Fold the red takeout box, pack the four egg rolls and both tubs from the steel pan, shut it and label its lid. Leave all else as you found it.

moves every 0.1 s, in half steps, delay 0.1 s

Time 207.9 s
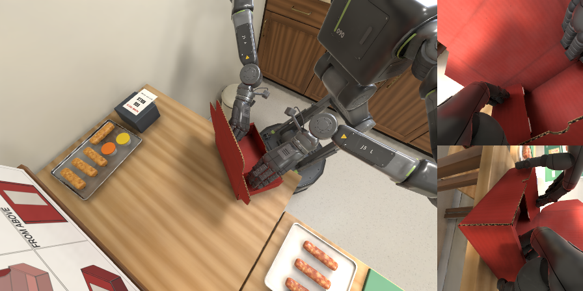C560 R510661348440578482526498404030t515524624i521569625m504569625r487570621l472572610e524584448 L539656309481596481588525541096t515512623i521394624m504395625r488393621l472395602e630605278

Lm500507502
hold
R500498502
Lm500506501
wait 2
Lm500506502
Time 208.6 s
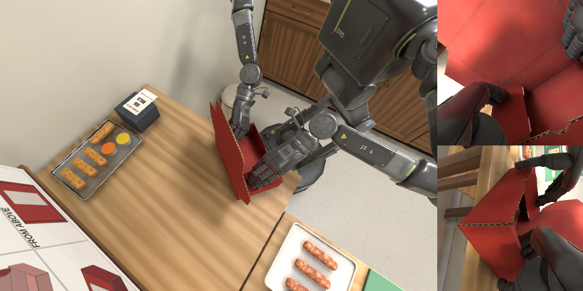C560 R510661349440578482526498404030t515524624i521569625m504569625r487570621l472572610e523584448 L539656309482596481588525541096t515512623i521394624m504394625r488393621l472395602e630606278

hold
hold
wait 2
Lm500506501
hold
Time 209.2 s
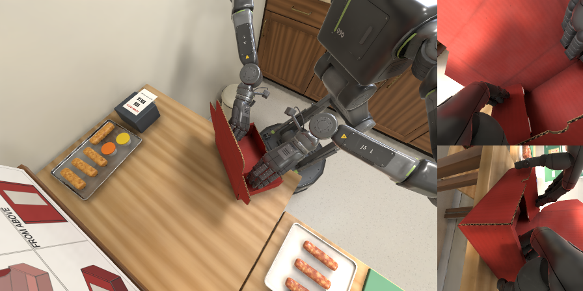C560 R510661349440578482526498404030t515524624i521569625m504569625r487570621l472572610e523584448 L539656309482596481588525541096t515512623i521394624m504394625r488393621l472395602e630606278

Lm500505501
hold
hold
hold
hold
hold
hold
hold
Lm500504501
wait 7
Lm500504502
hold
hold
hold
Lm499504501
hold
hold
hold
hold
Lm500504501
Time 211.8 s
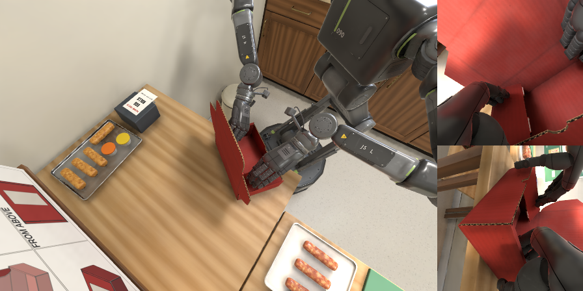C560 R510661349440578482526498404030t515524624i521569625m504569625r487570621l472572610e523584448 L539656309482596481588525541096t515512623i521394624m504394625r488393621l472395602e630606278

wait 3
Ri500499500l500499500 L502506500
R500500500500500498500t500505500i500495500m500496500r500496500l500495500 L502500498506500489500
L504490497509500484500
R500500502502500498500i500495500m500495500r500496500l500494500 L504484497509502482500
R500500502501500496500t500504500i500495500m500495500r500496500l500494500 L504480497511502480500
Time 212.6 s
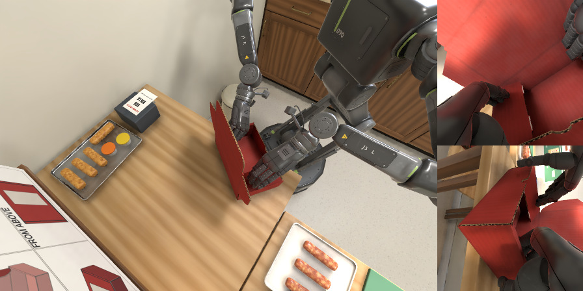C560 R510661348441578482526498404022t515528624i521565625m504566625r487567621l472567610e524584448 L539654309487598484589518541096t515512623i521394624m504393625r488393621l472395602e630604278

R502498502501498496500t500504500i500495500m500495500r500496500l500494500 L504478497512506474500
R503498504i500495500m500495500r500496500l500494500 L504476497513510469500
R503496504502500498500t500504500i500494500m500495500r500496500l500494500 L502476498513512469500
R501498504501500496500t500504500i500494500m500495500r500496500l500494500 L500478500511512472500
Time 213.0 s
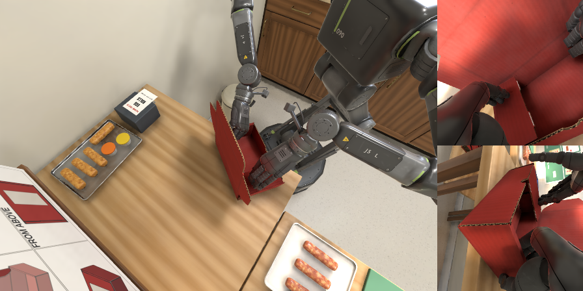C560 R511661348443580482527498404013t515532624i521559626m504560625r487562621l472560610e524582447 L541650308505600492593498537096t515512623i521394624m503395626r488393621l472395602e628600277

R500498502t500504500i500499500m501500500r500496500l500494499e500502500 L500484500507508483500
Rt500501500i500498499m501500500r500494500l500498499 L500492502m501500500
Rt501513495i500493497m500497498r500492500l501498499 L501498504502500498500
Rt503524490i500486494m500493497l501498499 L501498504m501499500
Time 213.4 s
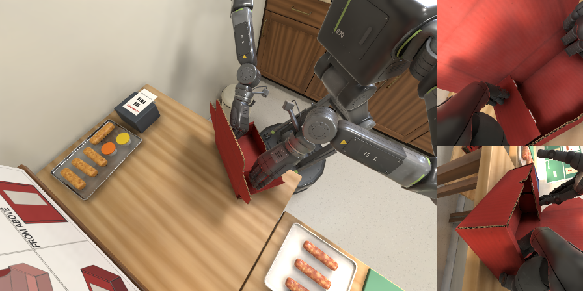C560 R511661348444581483527498404009t515533625i521556625m504558625r487557622l472556609e524582447 L541648307516599496594486532096t515512623i521394624m504396626r488393621l472395602e625598277

Rt504531485i499483492m500492496r501495498 Lm500499500
Rt504530486i499485493r501493497 Lm500498499
hold
Rr501494498
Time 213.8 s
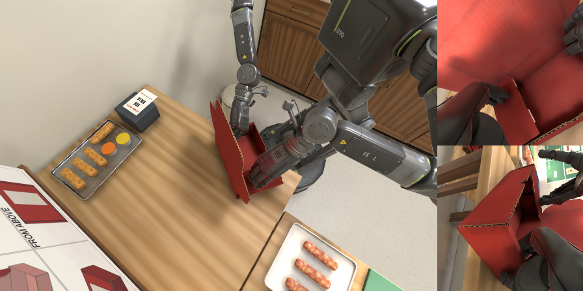C560 R511661348444581483528499404004t515535624i522554625m504555624r487555622l472556609e524582447 L541648308516599497594486532096t515512623i521394624m504395625r488393621l472395602e625598277

Lm500499500
Rm501494498
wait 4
Lm501500501
hold
hold
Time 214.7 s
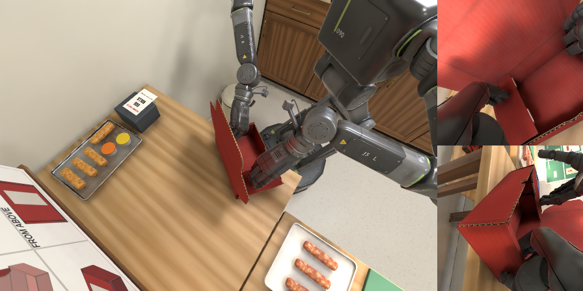C560 R511661348444581483527499404004t516535624i523554625m505555624r488555622l472555609e524582447 L541648308516599496594486532096t515512623i521394624m504394625r488393621l472395602e625598277

Rr501493497
hold
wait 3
Lm500499499
hold
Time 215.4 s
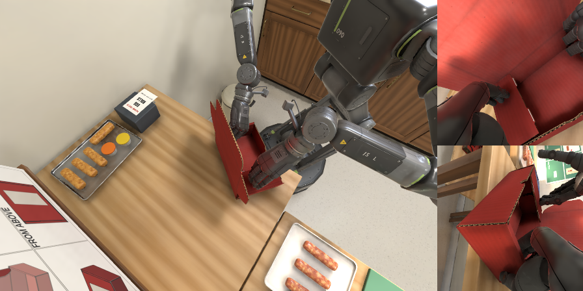C560 R511661348444581483527499404004t516535624i523554625m505555624r488555622l472555609e524582447 L541648308516599496594486532096t515512623i521394624m504394626r488393621l472395602e625598277

hold
L499500496498524500500t500491501i500507501m500504500r500504500l500503502
Rt503529487l502498499 L494500489498550502500t500485501i500512501m500510500r500510500l500507504
L493500485498560502500t500483501i500515501m500513500r500513500l500509505
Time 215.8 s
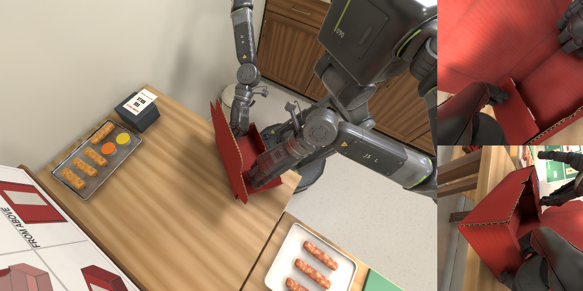C560 R511661348444581483527499404004t516535624i523554625m505555624r488555622l472555609e524582447 L540648307515599494597486521095t515507624i521398625m504395625r488395621l472397603e626598277

L491500485500560502500t500486500i500513500m500513500r500513500l500509504
Rl500499500 L491500485500560502500t500493500i500513500m500513500r500513500l500510504
L493500485499560504500t500494500i500505500m500512500r500511500l500509502e511488496
L494502489499558506500i500505500m500505500r500506500l500508501e508490497
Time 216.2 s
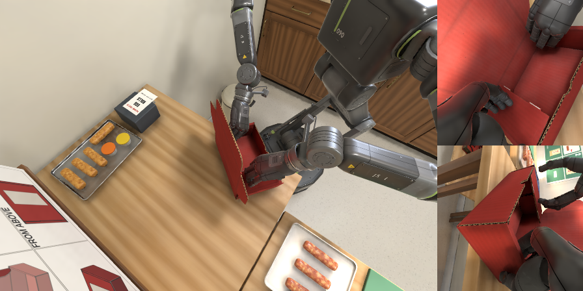C560 R511661348444581483527499404004t516535624i523554625m505555624r488555622l473555609e524582447 L538648303510599488597488477063t515491624i521415625m504412625r488412621l472409608e630597276

L494500489497558507500t500498500i500501500m500499500r500503500e502502500
L494500491497556509500t500494500i500504500m500499500e500510502
L497502494498554513500t500490500i500506500m500501500e502510502
L499502494496554515500t500489499i500506500m500503500
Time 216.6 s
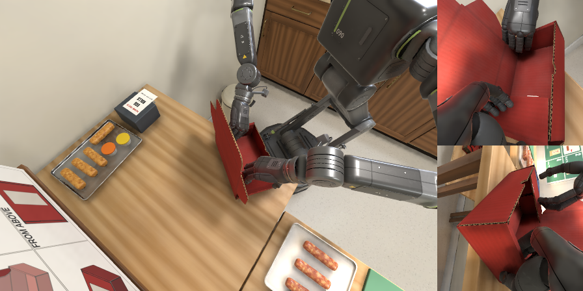C560 R511661348444581483527499404004t516535624i523554625m505555624r488555622l473555609e524582447 L536649300496599486577494437053t515485624i521418625m504415625r488417621l472415609e631597276

Ri497485493m500494497r501492496l501498499 L499502494496554515500t500504500i500499500
L497502494498552514500
L497506494501548516500
L497510496510538521500i501497500
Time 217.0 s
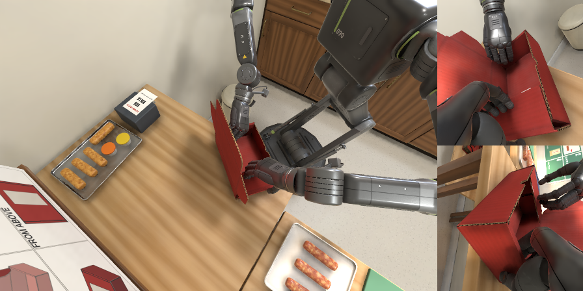C560 R511661348444581483528499404004t516535624i522554625m505555624r488554622l473555609e524582447 L534650298480597489549501413055t515487624i521418625m504417625r488417621l472415609e630600277

L502514498519526525500
L502518498523520526500
L501520496525518526500
Ri498485494r501493496l500499500 L500522498525520526500i500501500
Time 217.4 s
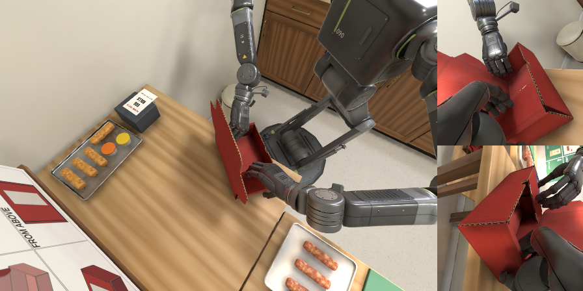C560 R511661348444581483528499404004t516535624i522554625m505555624r488554622l473555609e524582447 L533654298462592510531523408057t515488624i521416625m504417625r488417621l472415609e632606278

L500518498523518525500e492530510
L500512502515510514500i500502500
L500506502505504505500i500503500
Li501503500
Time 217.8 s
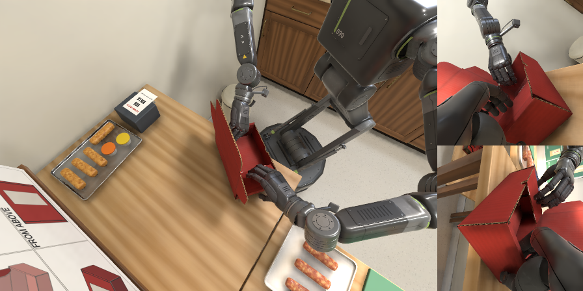C560 R511661348444581483528499404004t515535624i519554625m505555624r488555621l472555609e524582447 L533656298453585524520537409057t515488624i521416625m504417625r488417621l472415609e631610279

Li501503501
Li501504501
Lt500497500i500501500m500502500r500503500l500504500
L494502503494500503500t500491500i500500499m500508500r500508500l500507500
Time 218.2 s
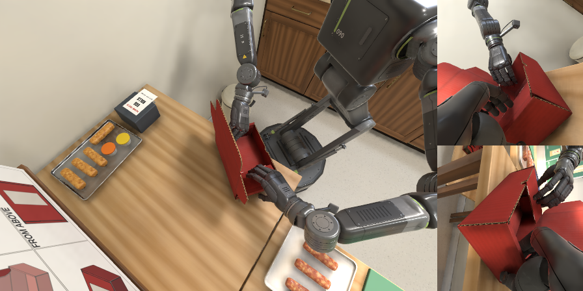C560 R511661348444581483528499404004t515535624i519554625m505555624r488555621l472555609e524582447 L533656298453585524520537409056t515488624i521416626m504417625r488417621l472416609e631610279

L488506502491500508500t500498501i500499500m500505501r500504500l500503500
Ri501486494r500494497 L484508503490500512500t500495500i500504500m500499500
L487510504488500512500m500497500
L487512504486496511500t500496499i500504500
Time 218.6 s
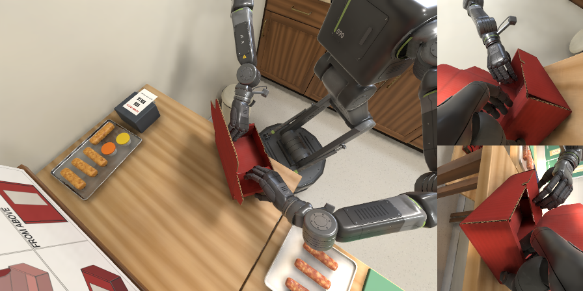C560 R511661348444581483527499404004t516536624i522554625m505555624r488554621l472555609e524582447 L530657298446582520517534407050t515483624i521416625m504420625r488422621l473419609e630611280

Ri498484493l500499500 L489512504482492511500
L490512504479490510500
L492512503479490506500
L494516503480488499500t501496500i500507500m500503500r500501500l500501500
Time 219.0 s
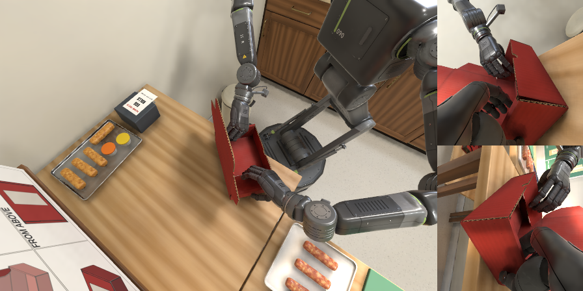C560 R511661348444581483527498404004t517535624i524554625m505554624r488554621l472554609e524582447 L527659297440580506521523405048t515481624i521416625m504419625r488421621l473419609e633611279

Rt501528487i496483492l501499500 L496518503481488495500r500503500l500504500
L497516505481488493500t500496500m500503500r500504500
L497514507481488495500t500496500i500505500m500503500r500504500l500504500
Ri491482491l500499500 L499506504487492498500i500504500m500503500r500504500l500503500
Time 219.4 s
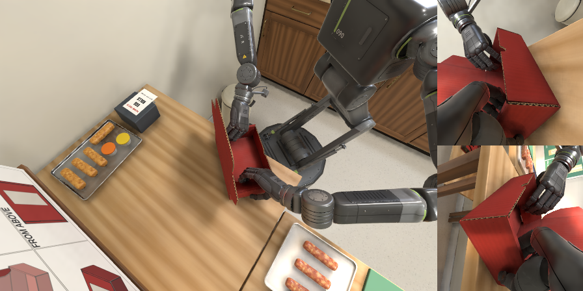C560 R510661348444581483527498404004t518534624i528553625m505553624r488552620l473553609e524582447 L526662297443581492529511405041t515478624i521421625m504422625r488424621l473423609e634609279

L501502504496496499500t500495499i500505500m500503500l500503500
Lt501493499i500505500m500503500r500503500l500503500
Lt501492498i500506499m500503499l500503500
Lt502490498i500506499m500503499r500502500
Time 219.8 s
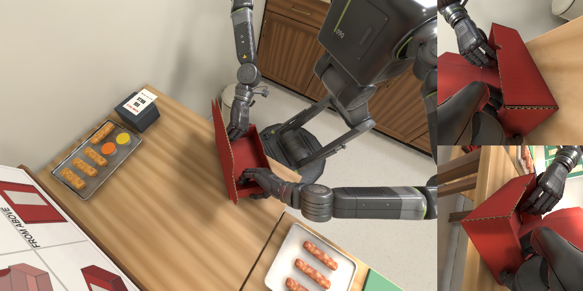C560 R511661348444581483527498404004t517535624i524554625m505554624r488553620l472553609e524582447 L526663297444582487532507405036t514476624i520424625m504426625r488428621l473426609e634608278

Rt500529487i495482491r501496498l502498499 Lt502489498i500506499m500503499r500502500l500502500
Lt502489498i500506499
Lt502487497i500507499m500503500
Lt503486497i500507499m500503500r500501500l500501500
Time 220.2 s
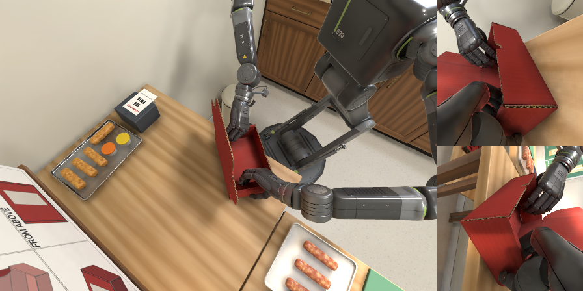C560 R511661348444581483527498404004t517535624i524553625m505554624r488553620l473553609e524582447 L526663297444582487532507405031t514474624i521427625m504429624r488431621l473429609e634608278

Rr500497499l502500500 Lm500503500r500501500
Lt502490498i500504500l500502500
Lt502494499i500501500m499500500r500501500
Lt502497499i500500501m500499500
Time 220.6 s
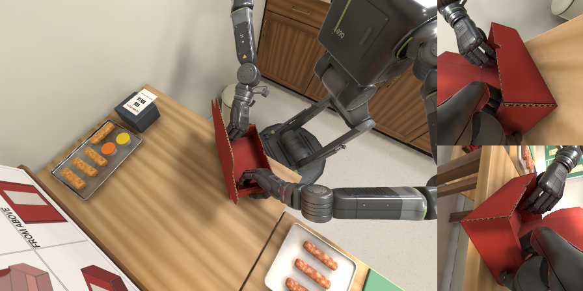C560 R511661348444581483527499404004t517535624i524553625m505554624r488553620l474553609e524582447 L527663297444582487532507405028t515473624i521429625m504431624r488431621l473430609e634608278

Rt500529487i495481490r501496498 L499496504500502500500t502491498i500502499m500501500
L500498502498506500500t503480494i500509498m500504499
L500498498494508501500t503478494i500510498
Ri497482491r500497499 L500498498494510499500t503477493i500511498m500505499r500502500l500501500
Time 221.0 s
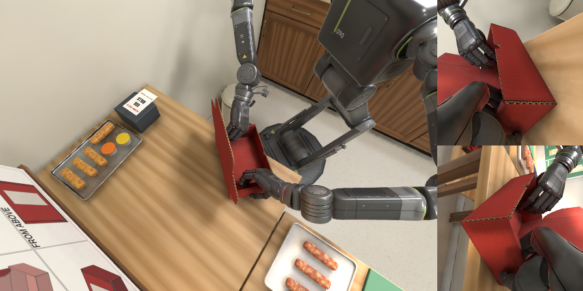C560 R511661349444581483527499404004t516535624i523553625m505554624r488553620l474553609e524582447 L527664296443581488529506405024t516471623i521430625m504431624r488432621l473430609e634609278

L500498500494510499500t502480493i500510498m500506499r500503500l500502500
Rt501529488i498484493l501499499 L502498500494510499500t502480493i500512497m501507499l500503500
Ri501486494r501496498 L502500498494508501500t502479492i499514496m501508498r500502500
L502500500496504501500t501478492i499515496r500502500l500502500
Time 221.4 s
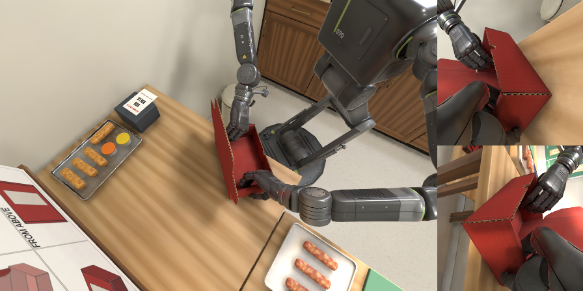C560 R511661349444581483527499404004t514535624i518554625m505554624r488553621l474553609e524582447 L526663295443581488522501403018t517466623i521431625m504434625r488435621l473433609e632609279

Rl500500499 Lt501477491i499516496m500508497l500502500
Ri500484492l499500500 Lt501476490i500517495m500509497r500502500
Lt501475489i500518495l500502500
hold
Ri497482491r500497498 Lm501509497r500504499
hold
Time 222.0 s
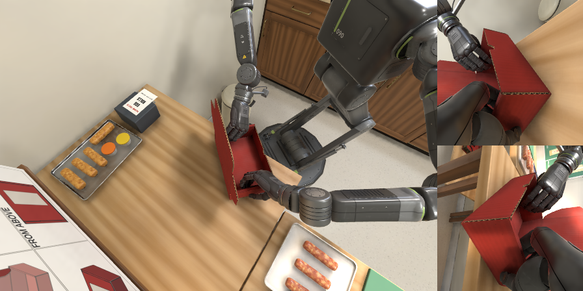C560 R511661348444581483527498404004t515535624i524554625m505554624r488553620l474554609e524582447 L527663295442581488522501402018t517466623i520432625m504434625r488437621l473436609e632609279

hold
Rt502529487i495481490 L502500500504500501500
L502500498511500502500
L502500498514500502500
L502498498517500503500e498506502
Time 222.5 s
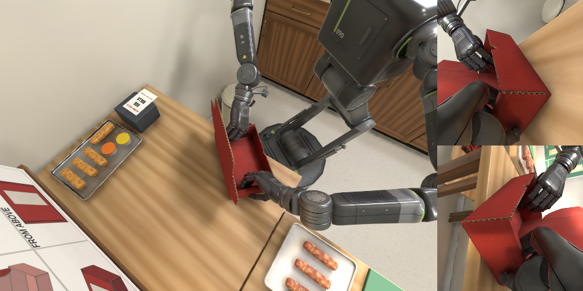C560 R511661348444581483527498404004t515535624i523554625m505554624r488554620l474554609e524582447 L527664295442581492521506403017t517466623i520432625m504434625r488437621l473436609e632609279

Ri497482491r501498499l501499500 L500498500517498503500
L500496500515498504500t501476490m500510496r501505498
hold
Ri499484493 L500496502504500501500i500514495
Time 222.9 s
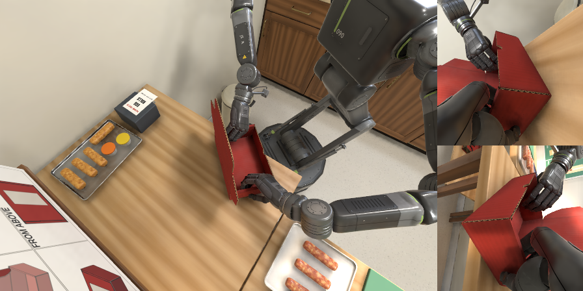C560 R511661348444581483527499404004t514535624i520554625m505554624r489554620l474554609e524582447 L527664295440580500522517404014t515465622i520435625m504435625r488436622l473436609e632611279

hold
Rt504528487i501486494r500499499l500499499 Li500511496l500501500
Ri503488495
hold
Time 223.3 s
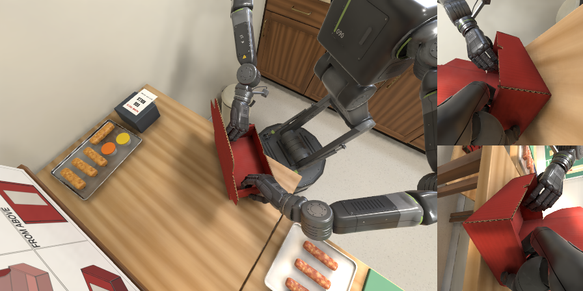C560 R511661348444581483527499404004t514535624i517554625m505554624r489554620l474554609e524582447 L527664294440580501522517404012t516464622i521437624m504436624r488436621l473436609e632611279

Rt504528488i502485494r500499500
hold
Ri500483493l499499500
Ri498482491m500494497r500498499 L501496504506500501500l500502500
L501496504511500502500t501478491
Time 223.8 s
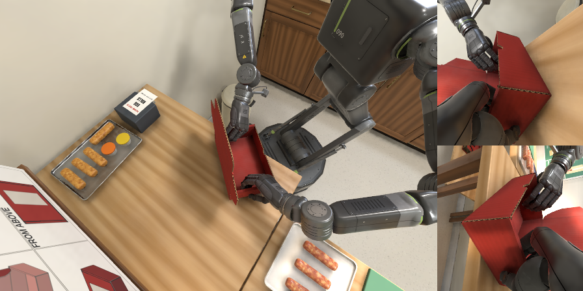C560 R510661348444581483527499404004t515536624i521554625m505554624r488555620l474554608e524582447 L527664294440580501522517404012t516464622i521437624m504436624r488436621l473436609e632611279

Ri499483492 L501496504513500502500
Ri495480490r500499500l500499500 L498494502511500504500
L498494502509500503500t502478491i500509497
Ri501485493l502498499
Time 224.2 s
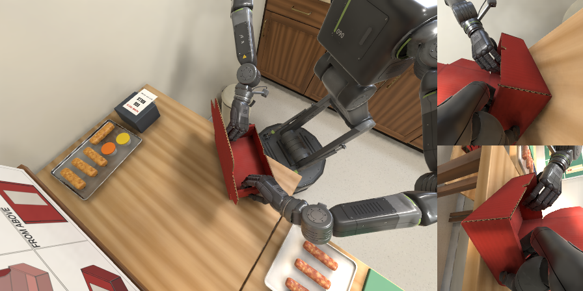C560 R510661348444581483527498404004t515535624i518554625m504554624r488554620l473554609e524582447 L527663295439579507521524405012t515464622i521438624m504437624r488436621l473435609e632613280

Lr500506498
hold
Ri502486494l501499500 Ll500504499
L501496504502498502500
Lt503478491
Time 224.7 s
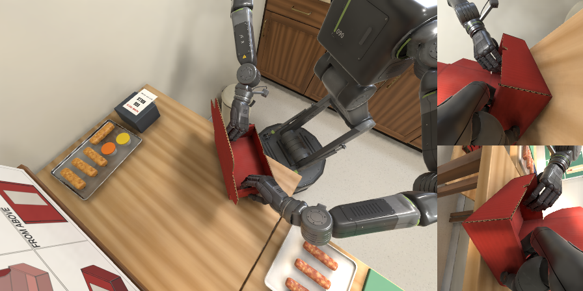C560 R510661349444581483527499404004t514535624i519554625m504554624r488554620l473554609e524582447 L526664295439579508521525405012t515464622i521438624m504437624r488436621l473435609e632613280

Ri501484493
Li500508497l501504499
hold
Ri496481491l500499499
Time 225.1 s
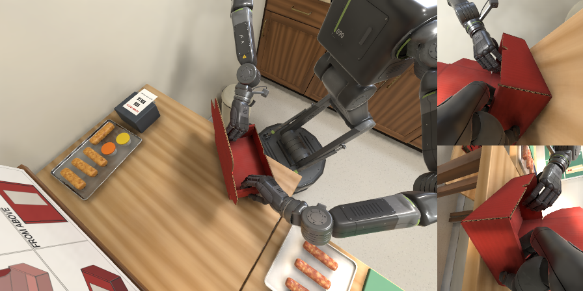C560 R510661348444581483527499404004t516535624i524554625m504554624r488554620l474553609e524582447 L527664295439579507521525406012t515464622i521438624m504437624r488436621l473434609e632613280

Li499507498l500503499
L501492504500500500500
Ri499484492 L501490504496500501500
L499490504494498501500
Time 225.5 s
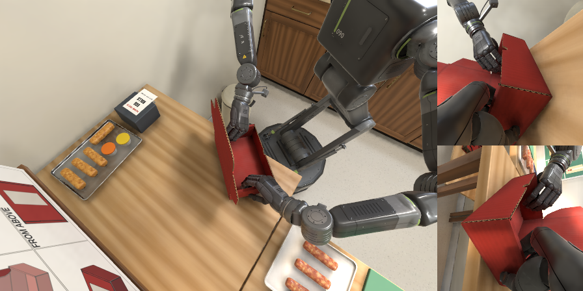C560 R510661348444581483527499404004t515535624i519554625m504554624r488554620l473553608e524582447 L527663295439579507521524405011t515464622i521438624m504437624r488436621l473434609e632613280

Ri501485493 L499492504496498499500l500502500
Rt505529487i503486494
L501494504500500500500
hold
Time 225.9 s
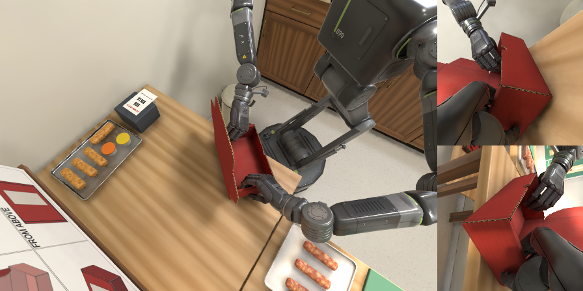C560 R510661349444581483527499404004t514535624i519554625m504554624r488554620l473553608e524582447 L526662295440580504521521405011t515464622i521438624m504437624r488436621l473435609e632612280

Ri501484493 Lr501506498l500503500
Rl499500500
Ri499483492
Ri496481491 Lt503479492l500503499
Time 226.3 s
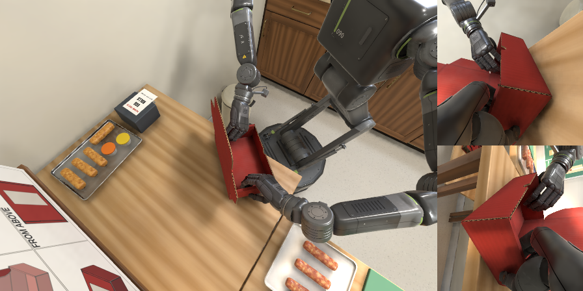C560 R510661348444581483527498404004t516535624i523554625m504554624r488554620l473553608e524582447 L527662295440580504521520404011t515464622i521438624m504437624r488436621l473435609e632612280

hold
Ri499483492l501499500
hold
hold
L499500506491500493500t501489497i500504499m500503499r500503499l500501500
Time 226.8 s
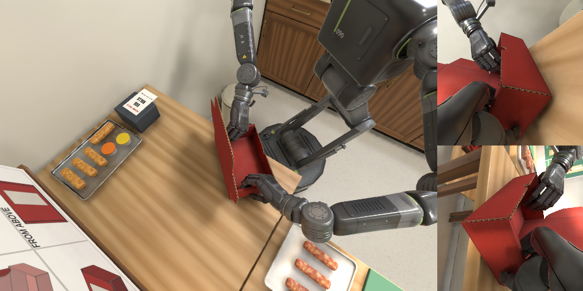C560 R510661348444581483527498404004t515535624i521554625m504554624r488554620l473553608e524582447 L527662295440580504521520404011t516464623i521438624m504437624r488436621l473435609e632612280

L495502509481500485500t500500499i500500501m500501500r500501500l500500501
L494502511479500481500t500501500i500499500m500499500r500499500l500498500
Rr499500500l501499500 L496502511478500477500t500501500i500498500m500498500r500497500l500497500
L495502509483498472500t500500499i500497499m500496500r500496500l500497499
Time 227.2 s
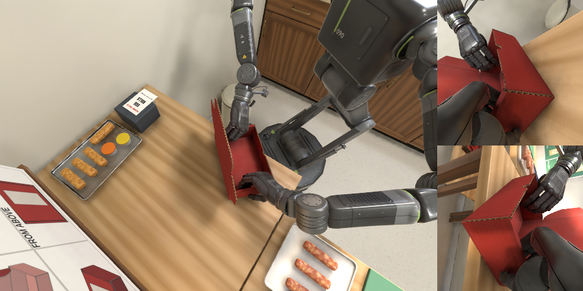C560 R511661348444581483527499404004t515535624i521554625m504554624r488554620l473553609e524582447 L526664295449586494522506403015t515468623i521438625m504437624r488437621l473435609e629609279

L495500507488496468500t500500499i500496500m500496500r500496500l500497500
L495502505492496465500t500501499i500498500m500498500r500496500l500497500e444480508
L496500503494496463500
L496500503494496463500t501499500i500501500r500499500
